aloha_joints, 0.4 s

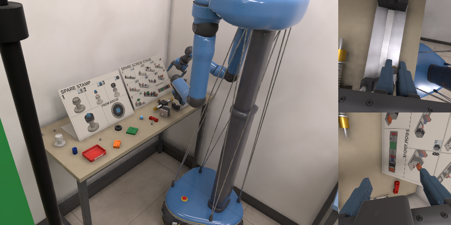R joints -9 -4 115 0 -82 -98, 504 -152 1027, 48 7 -88, 84 26 48, 94. L joints -33 -9 98 22 -76 120, 329 -44 903, 0 -43 -90, -100 0 0, 13. Torso joints 845. Base. Camera -539 1254 1782, 51 -68 -53, -77 -64 8
[-0.580, -0.154, 1.713, 0.385, -1.321, 2.096, 0.13, -0.149, -0.071, 2.005, 0.000, -1.433, -1.705, 1.00, 0.845, 0.000, 0.000, 0.000]

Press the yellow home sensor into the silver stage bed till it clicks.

[-0.573, -0.155, 1.689, 0.395, -1.298, 2.079, 0.00, -0.149, -0.071, 2.005, 0.001, -1.433, -1.705, 1.00, 0.845, 0.000, 0.000, 0.000]
